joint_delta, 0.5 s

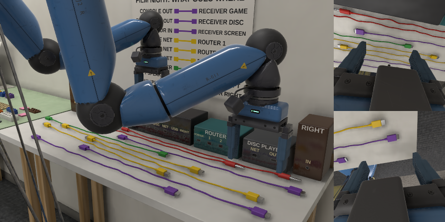R joints 45 2 113 0 -115 -45, 332 -466 137, 0 0 -100, 0 -100 0, 94. L joints -30 26 86 0 -112 30, 515 -31 171, 0 0 -100, 0 -100 0, 94. Torso joints 682. Base. Camera -271 -698 426, 76 58 -29, 61 -79 0

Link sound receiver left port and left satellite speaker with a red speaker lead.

R426494489509542750442 L561454545495503610439 B500500500
